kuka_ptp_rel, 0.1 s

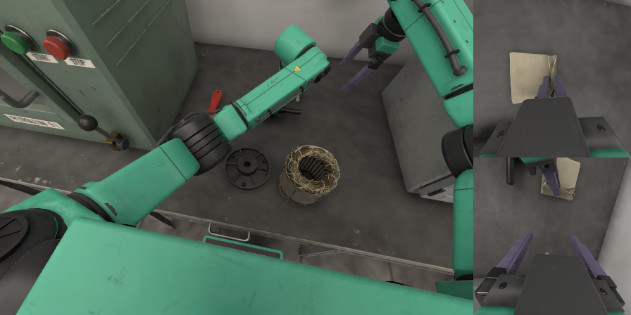R joints 85 28 -64 60 77 -91 -65, 638 -201 105, 21 19 -96, 97 4 22, 80. L joints 63 -15 -45 46 24 -71 50, 655 -84 23, 48 -23 -85, 3 -96 28, 11. Torso joints 640. Camera 120 12 455, 48 10 -87, 19 -98 0

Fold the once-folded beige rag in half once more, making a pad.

R: PTP_REL {A1 -0.09, A2 0.01, A3 -0.03, A4 0.08, A5 -0.04, A6 0.08, A7 0.05}
L: PTP_REL {A1 0.04, A2 0.45, A3 -0.79, A4 0.84, A5 0.44, A6 -0.08, A7 0.86}
L: GRIP(26.0)
SET_torso({t1 0.8})
